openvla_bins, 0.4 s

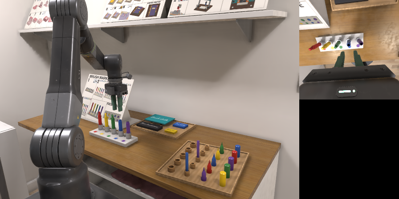R -157 43 1196, 4 96 27, 78 14 -61, 28. Base. Camera 529, -4 -96 -27

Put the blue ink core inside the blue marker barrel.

175 138 70 128 128 128 65 128 128 128
